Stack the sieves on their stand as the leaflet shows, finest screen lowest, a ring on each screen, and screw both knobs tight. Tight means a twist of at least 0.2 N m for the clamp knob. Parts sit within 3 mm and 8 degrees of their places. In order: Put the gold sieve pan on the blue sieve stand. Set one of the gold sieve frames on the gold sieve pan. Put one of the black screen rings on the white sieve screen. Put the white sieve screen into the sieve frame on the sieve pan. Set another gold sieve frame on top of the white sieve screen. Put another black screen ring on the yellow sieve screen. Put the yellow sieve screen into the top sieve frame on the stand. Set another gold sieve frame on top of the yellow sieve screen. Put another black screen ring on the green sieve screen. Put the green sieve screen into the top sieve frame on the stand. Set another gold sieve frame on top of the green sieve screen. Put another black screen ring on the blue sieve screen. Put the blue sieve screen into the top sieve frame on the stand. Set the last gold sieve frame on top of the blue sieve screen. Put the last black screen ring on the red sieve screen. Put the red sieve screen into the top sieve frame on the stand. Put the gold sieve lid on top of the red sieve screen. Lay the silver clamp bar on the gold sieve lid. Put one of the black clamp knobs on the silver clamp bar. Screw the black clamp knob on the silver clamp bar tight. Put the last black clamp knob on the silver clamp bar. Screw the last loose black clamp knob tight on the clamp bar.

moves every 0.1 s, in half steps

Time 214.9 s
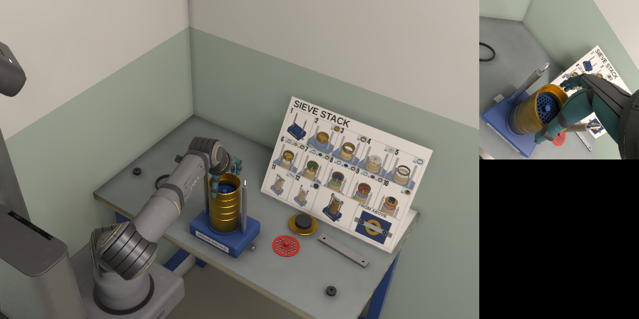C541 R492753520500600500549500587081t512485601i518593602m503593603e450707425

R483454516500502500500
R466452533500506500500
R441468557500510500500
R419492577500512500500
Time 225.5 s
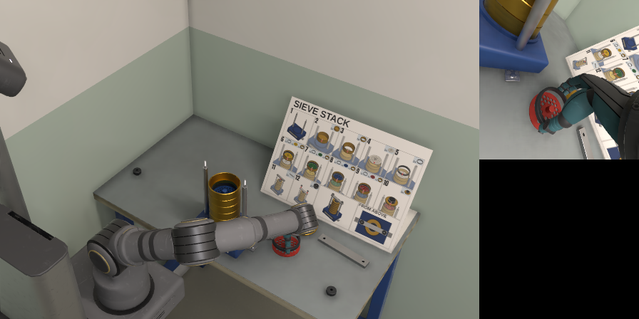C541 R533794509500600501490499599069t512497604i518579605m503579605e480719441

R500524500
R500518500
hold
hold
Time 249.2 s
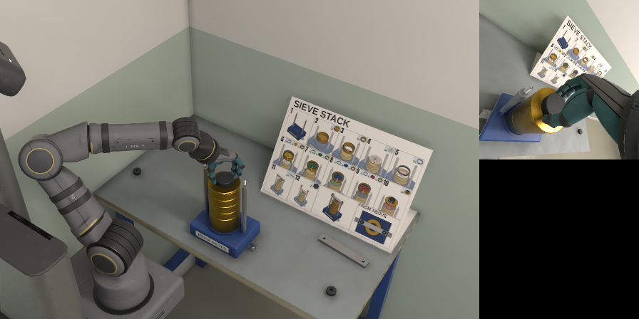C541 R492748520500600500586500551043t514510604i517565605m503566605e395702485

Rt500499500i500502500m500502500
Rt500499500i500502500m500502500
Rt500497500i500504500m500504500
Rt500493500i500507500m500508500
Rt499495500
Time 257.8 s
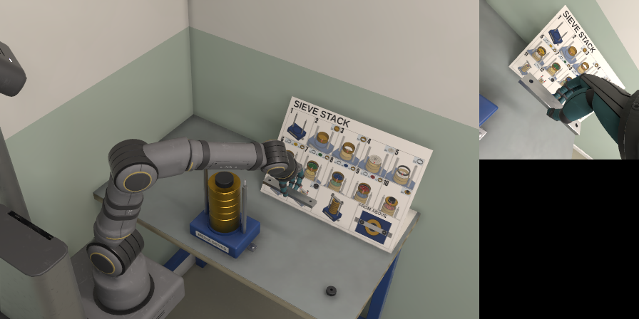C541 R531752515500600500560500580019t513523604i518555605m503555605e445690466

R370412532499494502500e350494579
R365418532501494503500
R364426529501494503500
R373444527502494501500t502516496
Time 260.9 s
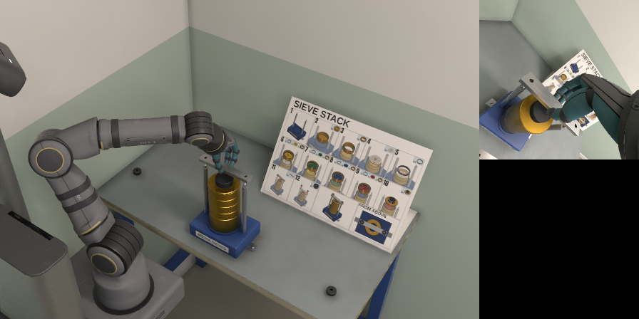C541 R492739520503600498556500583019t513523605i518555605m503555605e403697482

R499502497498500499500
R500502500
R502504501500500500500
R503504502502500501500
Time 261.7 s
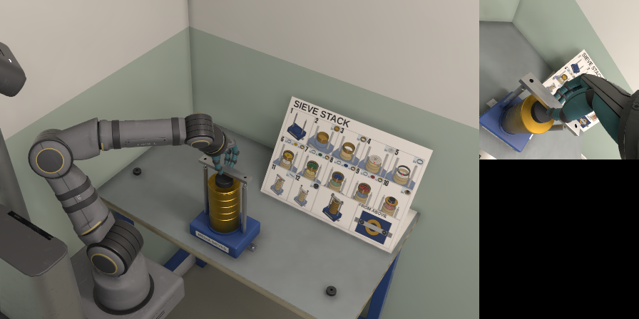C541 R492740520503600499555500583019t513523605i518555605m503555605e403697482

R501502498502504504500
R503502499502500504500
hold
hold
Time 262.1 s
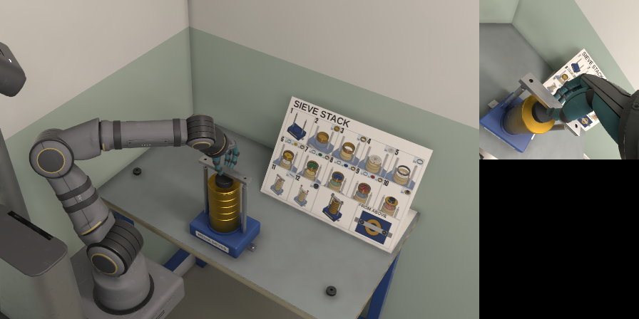C541 R492740520501600500556500583019t513523605i518555605m503555605e403697482

hold
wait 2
R502506501
R502512501501500503500
R502516501
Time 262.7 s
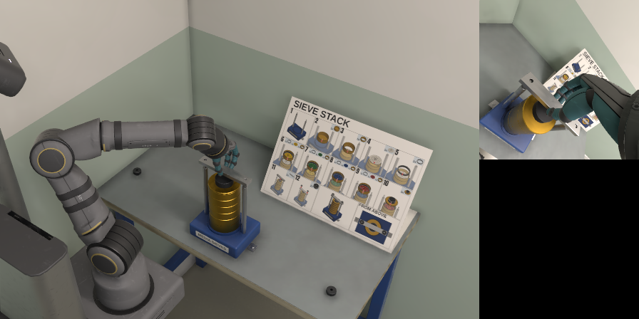C541 R492741520500600500556500583019t513523605i518555605m503555605e404696481

R502516501
R502512501500500500500
hold
R502504501500498500500t501517494i499490497m500495498
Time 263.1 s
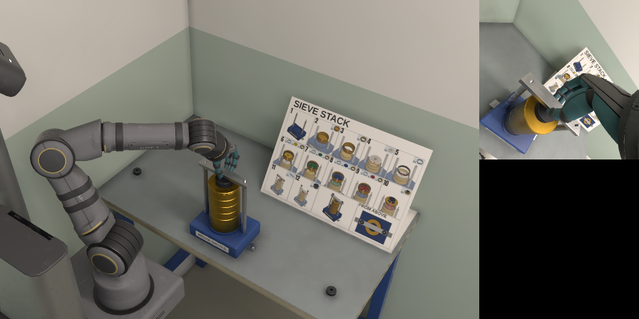C541 R492743520500600500556500583019t513523605i518555605m503555605e404696481

R500502500
hold
R501500498500502500500
R504500498500504500500
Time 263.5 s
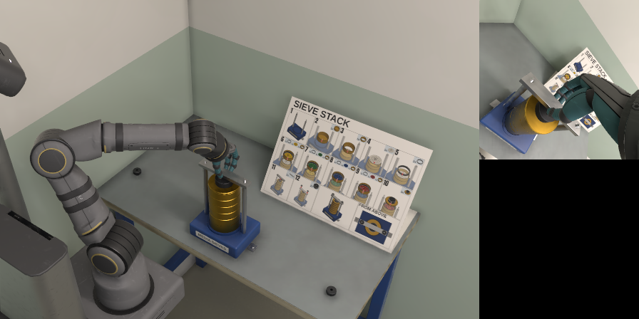C541 R492743520500600500555500583019t513524604i518555605m503555605e404696481

hold
R503502499
R502502501500500500500
R502504501
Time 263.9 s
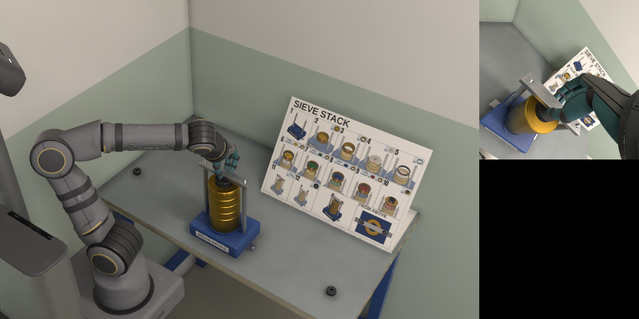C541 R492744520500600500556500583019t513524604i518555605m503555605e404696481

R502506501500498500500
R502506501
R502506501
hold
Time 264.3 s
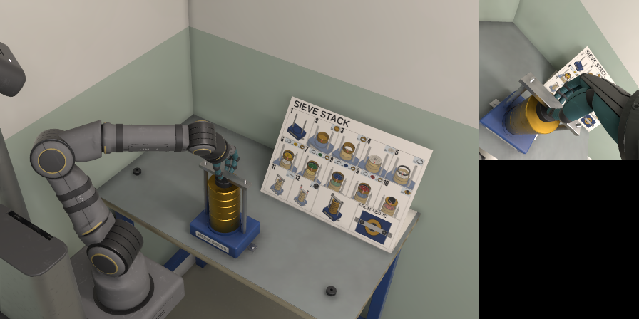C541 R492745520500600500556500583019t513524604i518555605m503555605e404696481

hold
hold
Rt501512497i500492498m500495499
Rt500504499i500497499m500498499
Rt500499500i500501500m500501500
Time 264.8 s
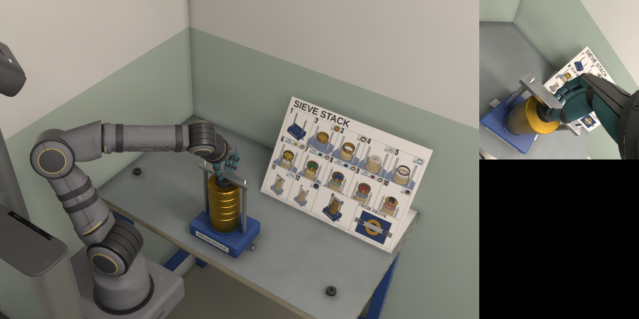C541 R492745520500600500556500583020t513523604i518555605m503555605e404696481

R503502499t500499500i500501500
Rt500499500i500502500m500502500e497502508
Rt500498500i500502500m500503500
Rt500494500i500506500m500507500
R502500501t500492500i500506500m500509500
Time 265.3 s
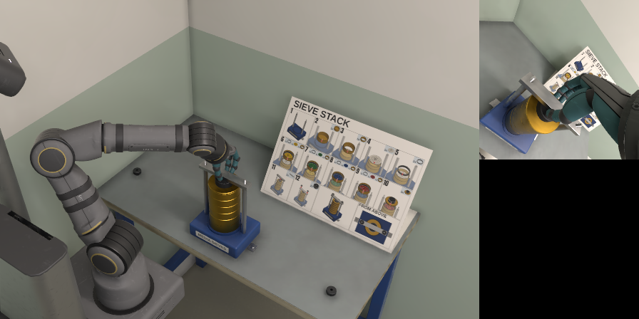C541 R492745520500600500555500583026t513520604i518559605m503559605e404696482

Rt500492500m501508500
Rt500494500m501503500
R502498501t500499500m500499500
R502484501t500502500
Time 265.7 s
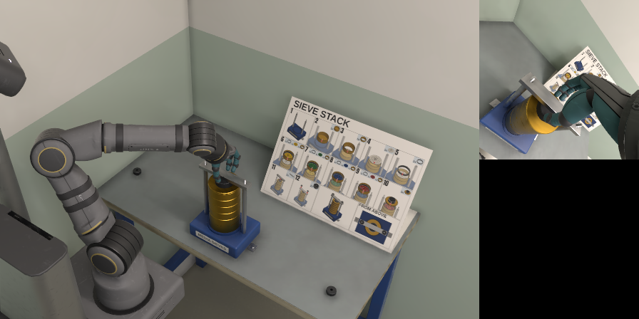C541 R492745520500600500556500583039t513513604i518563605m504565605e404696482

R504468498t500499500i500504500m500502500
R518452490500498500500t500498500
R536446475500494500500m500503500
R567454457500490500500
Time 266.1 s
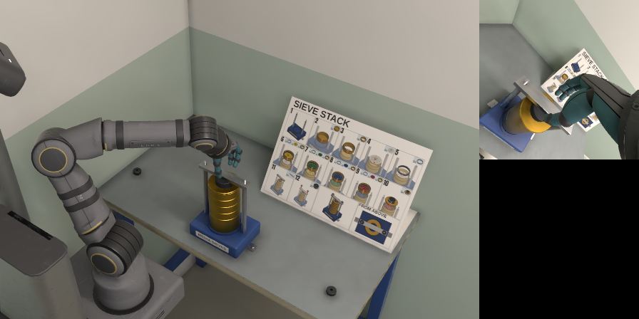C541 R494739519500600500555500584042t513512604i518567605m504567605e406695481

R590470438500486500500
R607496425500484500500
R612520419500482500500
R611542416500482500500
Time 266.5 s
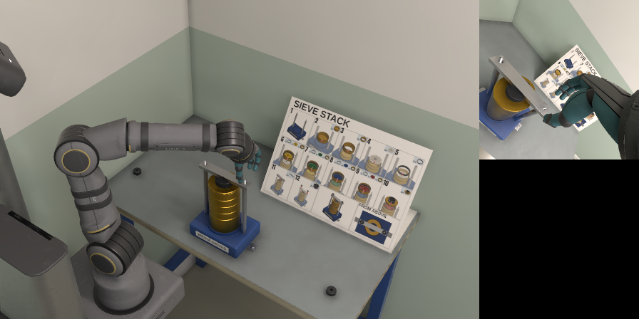C541 R508736509500600500548500588043t513512604i518567605m503568605e421690476

R605558417500482500500
R602570419500482500500
R598576422498482499500
R597580423499482497500
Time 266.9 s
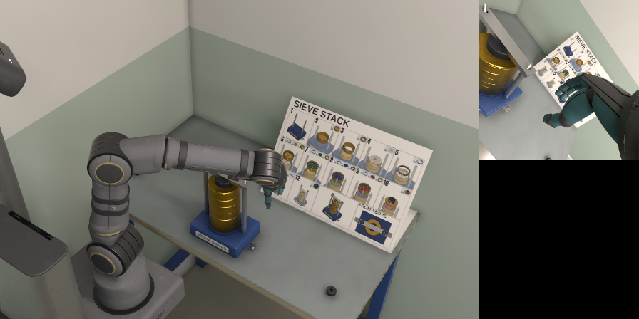C541 R524746497499600500539500592043t513512604i518567605m503568605e439689467

R596582425499482497500e617534433
R595586427501482498500
R595588427500484500500
R593590430500484500500
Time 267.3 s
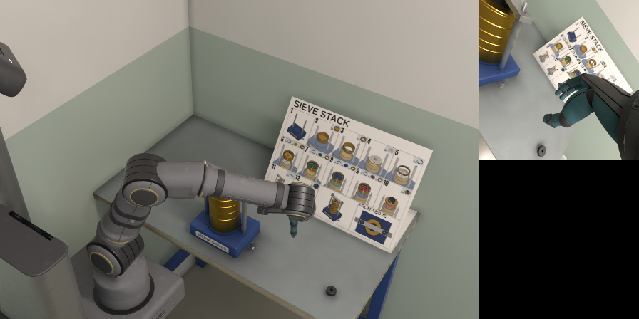C541 R538758486499600500530500595043t513512604i518567605m503568605e457695457

R592592432498484499500
R589598435498484499500
R583600441499484497500
R571598450499488497500
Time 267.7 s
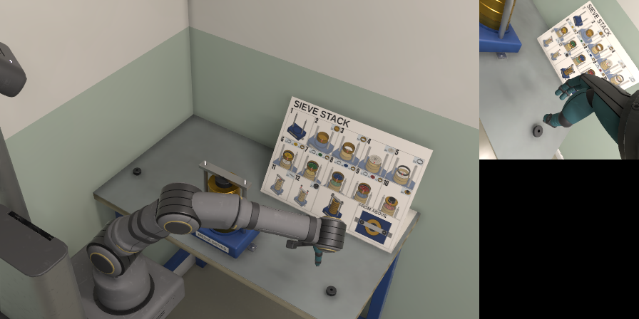C541 R552772476499600500521500598043t513512604i518567605m503568605e474708450

R556590459499490497500
R537572474
R524554484500496500500
R512534491
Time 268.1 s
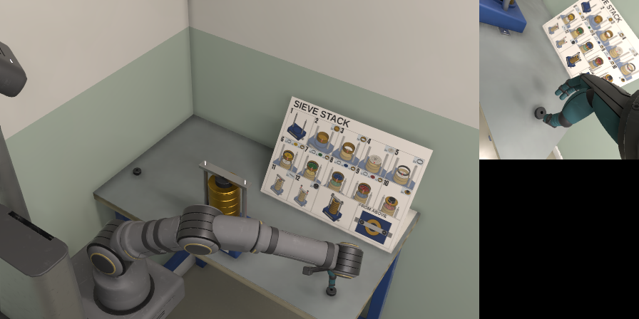C541 R559785470500600500517500599043t513512604i518567605m503568605e482718447

R507520497
hold
hold
hold
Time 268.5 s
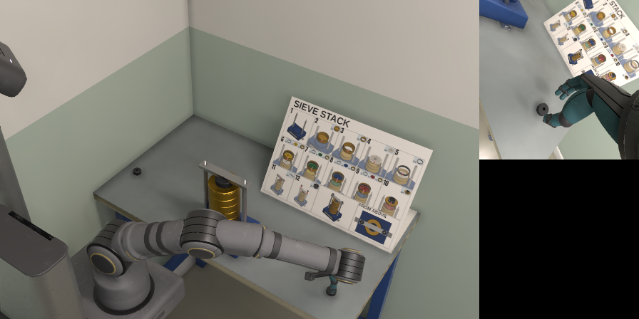C541 R560787470500600500517500599043t513512604i518567605m503568605e484720447

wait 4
R499498502
hold
hold
hold
R499518502
R498534503
R498550503
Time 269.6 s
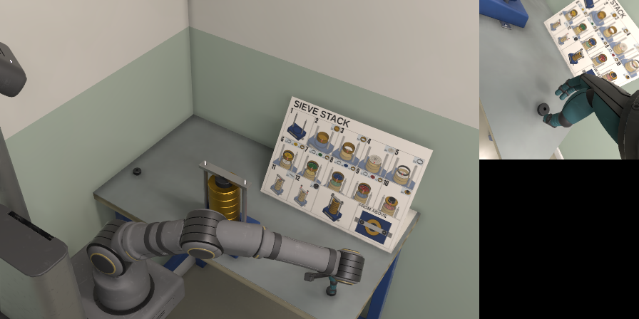C541 R560789470500600500517500599043t513512604i518567605m503568605e484721447

R498554503
R499548502
R499536502
hold
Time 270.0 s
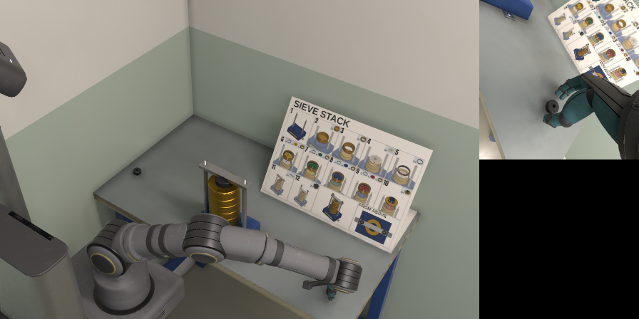C541 R560796470500600500517500599043t513512604i518567605m503568605e485723446

hold
R500504500
Rt500504500i500497500m500497500
Rt500509500i500492500m500491500
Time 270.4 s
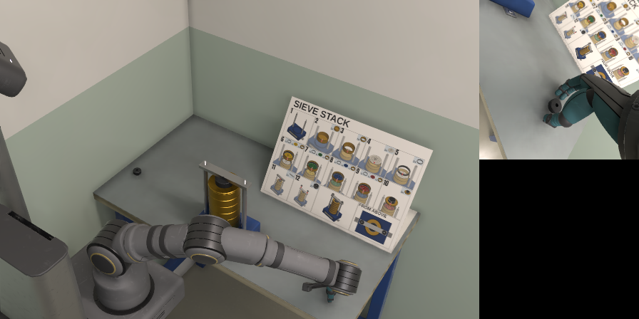C541 R560798470500600500517500599042t513512604i518567605m503567605e485724446

Rt500512500i500488500m500488500
Rt500511500i500488500m500488500
Rt500501500i500499500m500499500
Rt500508498i500495499m500498499
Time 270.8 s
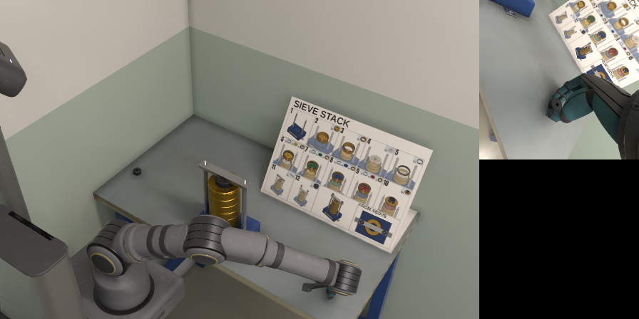C541 R560798470500600500517500599022t513522605i518556606m503556606e485724446

Rt501516495i499491497m500496498
Rt502520493i499487495m500493497
Rt502518494i499488496m500493497
Rt501515496m501492498
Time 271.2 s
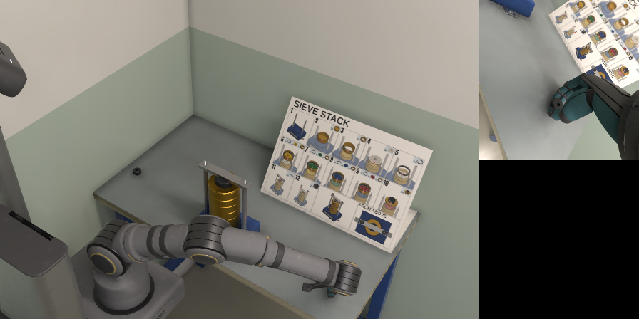C541 R560798470500600500517500599018t513525604i518554604m503556605e485724446

Rt501511497i500492498m501494498
hold
Rt501513496
hold
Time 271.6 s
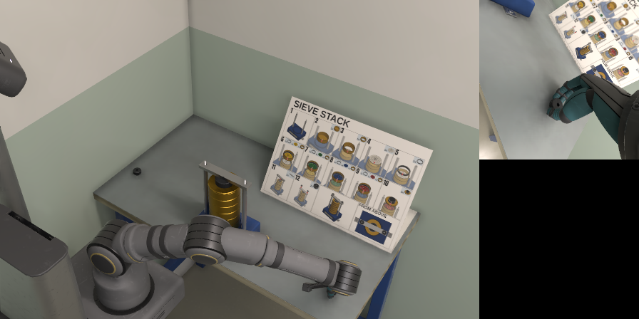C541 R560798470500600500517500599018t513524604i518554605m503556605e485724446

hold
R499498502
R499494502
R501490503
R501486503
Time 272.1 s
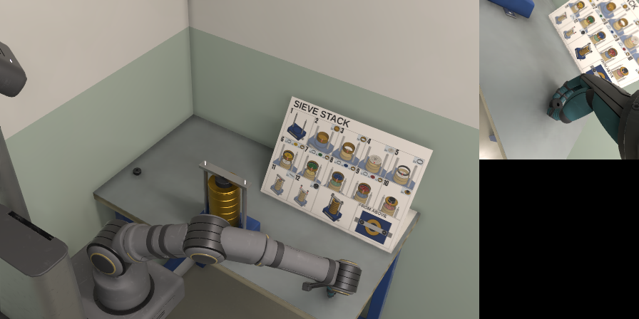C541 R560797470500600500517500599018t513524604i518554605m503556605e485724446

R502478501
R499466502498498499500
R491448506498494499500
R482430514500488500500
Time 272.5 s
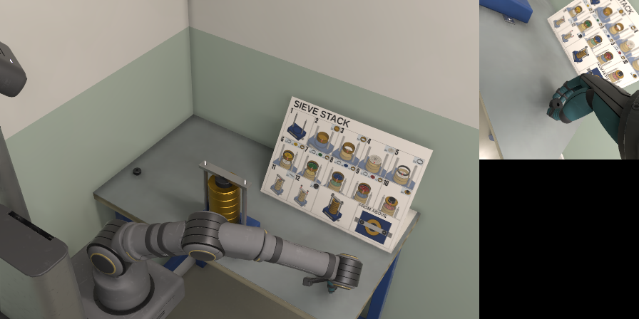C541 R559792470500600500515500599018t513524604i518554605m503556605e484722447

R465412526500478500500
R450398535500470500500
R437392545500460500500
R427390554500456500500t501515496i499491498m500493498
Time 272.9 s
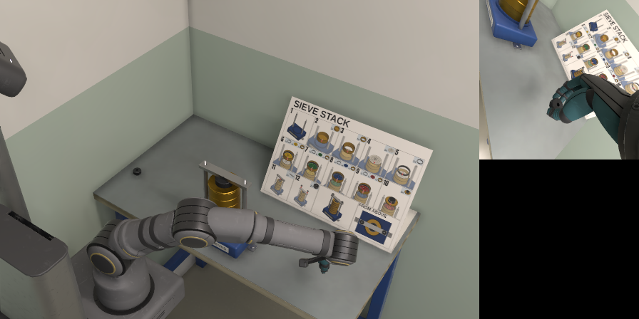C541 R552777476501600500500500600018t513524604i518554605m503556605e479714449

R422394558499452502500t501517495i499490497
R417398562499448502500t502519493i499488496m500492497
R414402562501446503500
R413404564501446503500t502520493i499487496m501490497
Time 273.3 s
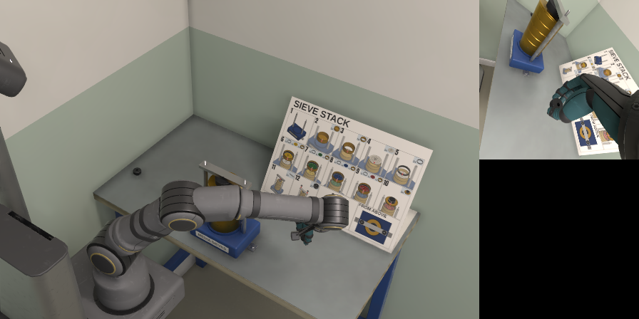C541 R540761484501600500474500596017t513525604i518554605m503556605e473706453

R411406565501444503500
R410408566499444502500
R408410568499444502500
R407412570499444502500
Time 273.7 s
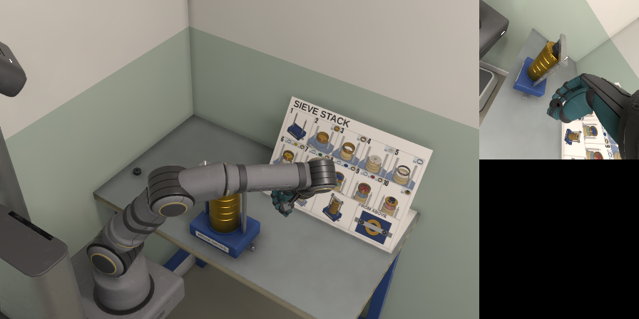C541 R526747494501600500447500585017t513525604i519553605m503555606e467700457

R405416570499442502500
R404422572502440501500
R408440568502444501500
R418460560502450501500
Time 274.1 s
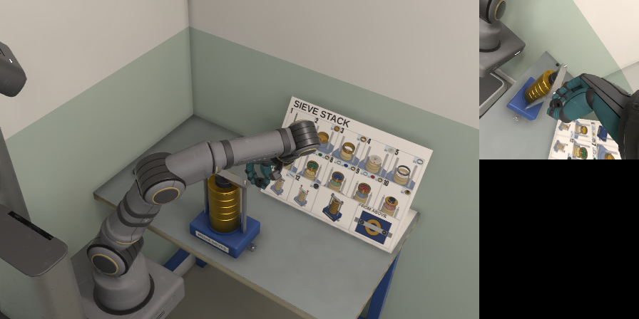C541 R512736505501600500424500566017t513525604i519553605m503555606e461696462

R437484545499462502500
R457500532499474502500
R475508517
R489510510
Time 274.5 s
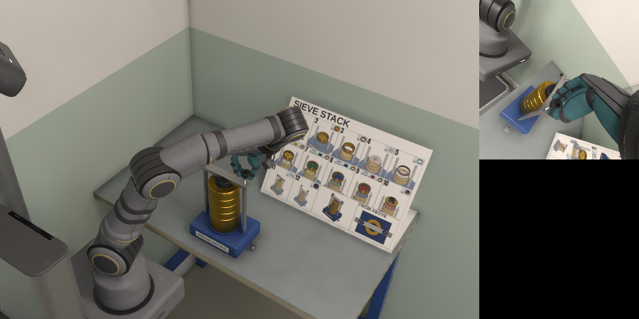C541 R505736510500600500416500554017t513525604i519553605m503555606e459695465

hold
hold
hold
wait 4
R501502503
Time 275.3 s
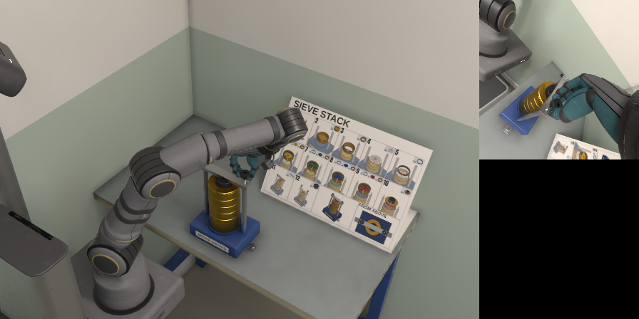C541 R505736510500600500416500554017t513525604i519553605m503555606e458695465

R502508504
R502512504
R503514502
R502514501
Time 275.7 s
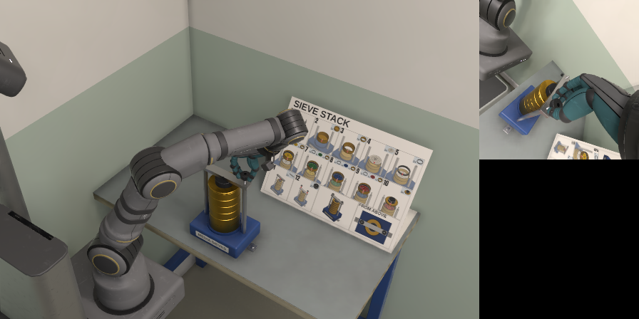C541 R505738510500600500416500554017t513525604i519553605m503555606e459695465

R502516501
R502516501t501519493m501490495
R502500501
hold
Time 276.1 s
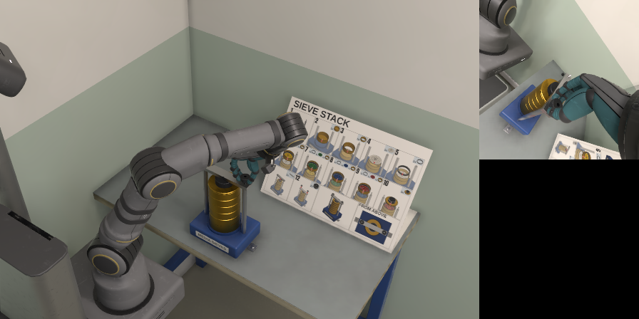C541 R505740510500600500416500554017t513525604i519553605m504555605e459695465

hold
hold
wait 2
R502498501
R502496504
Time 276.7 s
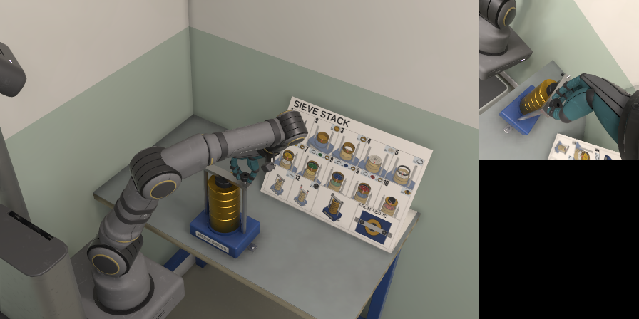C541 R505739510500600500416500554017t513525604i519553605m504555605e459695465

R501496503
R499498502
R498500499
R499502497
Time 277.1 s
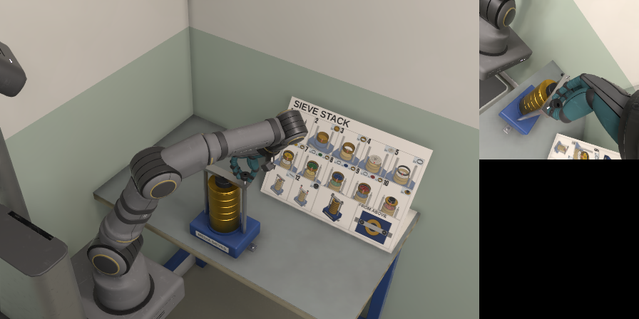C541 R505738510500600500416500554017t513524604i519552605m504555605e459695465

R502502497
R504500500
hold
R502500504
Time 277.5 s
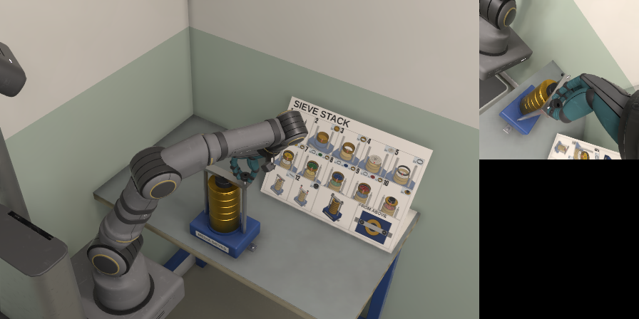C541 R505739510500600500416500554017t513524604i519552605m504555605e459695465

hold
R501502503
hold
R500502500
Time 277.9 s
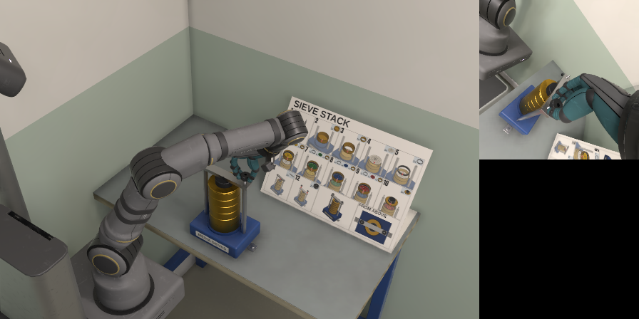C541 R505739510500600500416500554017t513524604i519552605m504555605e459695465

hold
hold
hold
R502504501
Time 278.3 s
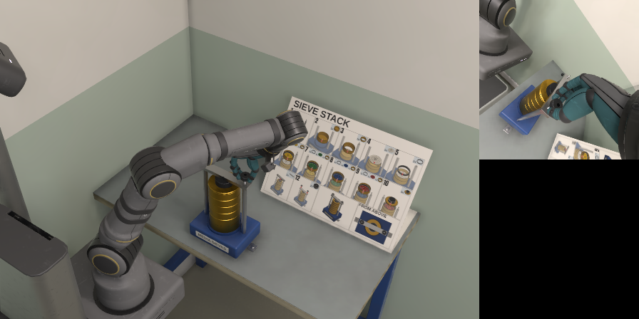C541 R505739510500600500416500554017t513524604i519552605m504555605e459695465

R502508501
R502512501
R502514501
hold
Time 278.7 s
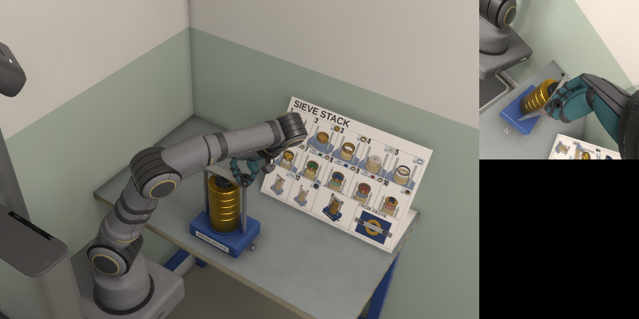C541 R505740510500600500416500554017t513524604i519552605m504555605e459695465

hold
hold
hold
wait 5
R502500504500548500500t501524491i498487495m500489496
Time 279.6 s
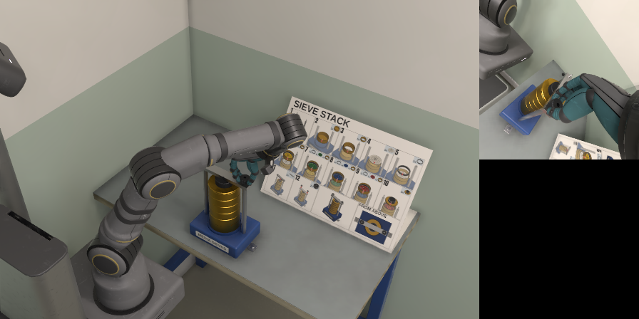C541 R505741510500600500416500554017t514524604i519552605m504555605e459695465

R501500506500596500500t502528488i498484493m500488495
R499498506501640498500i498483493
R501498506501660498500
R504498505501668498500t501528488i499484493
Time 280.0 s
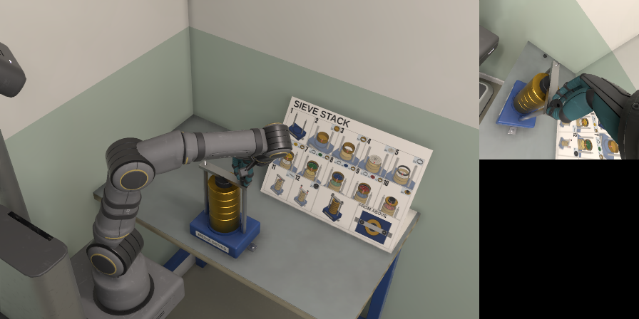C541 R504741511500600499457501590016t514524604i517552605m503554605e443690467

R505498503501670498500t501527489i500485494
R506498501501670498500e336522589
R506498501503668499500t500525490i499487495m501490496
R506500499503668499500e362566619
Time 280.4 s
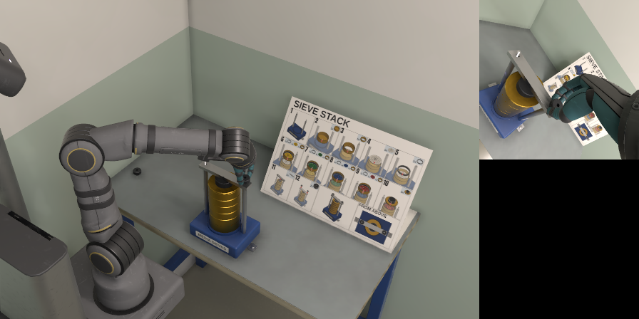C541 R504741511500600499543501590016t514524604i519551605m503555605e418691479

R506498499501668498500t500523491i498488495
R505498496501668498500e416614658
R505500496501668498500t501522492
R505500496498668499500e497642668
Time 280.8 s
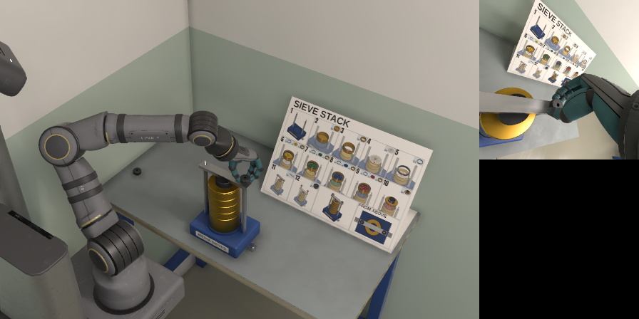C541 R504741512499600500597501525017t513525604i519553605m504556605e403705500

R503500495498670499500t501516495i499490497m500491497
R503500495497670501500t500505499i499496499m500497499
R501502494498654499500t500499500i500501500m500501500e586580589
R499500494498574499500t499499500
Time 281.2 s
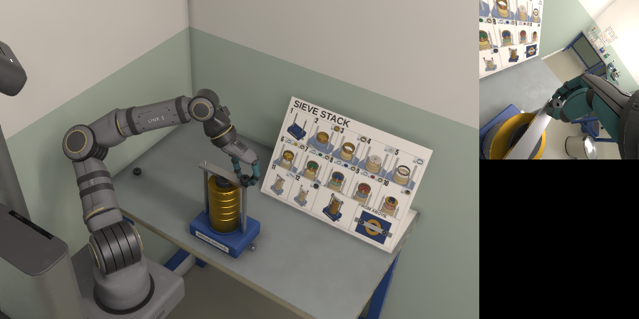C541 R505741512500600501582500442019t513524605i519554605m504557606e410724521

R498500496500478500500t499499500i500501500m500502500
R496498495499398502500t499498500i500502500m500502500
R497498498499356502500t499494500i500506500m500506500e428392380
R497500498497338501500t499492500i499508500
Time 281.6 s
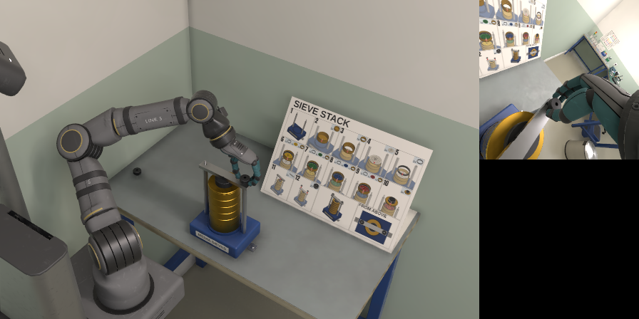C541 R505740511500600501593500464025t513521605i519557605m504560606e405717514

R498502499498332499500t500494500i499507500e489372331
R501506498498332499500t500497500i499503500
R503508499500334500500e571396339
R504508498500334500500e606414363
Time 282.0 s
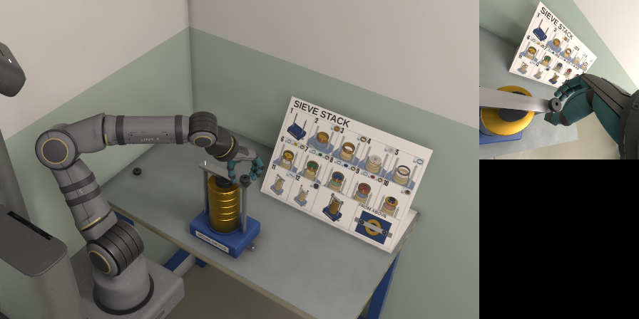C541 R504740511500600500587500549036t512515605i518564605m504564606e405698488

R504506498500332500500e629436390
R504504498501332498500
R504502498503330499500
R504500498503332499500
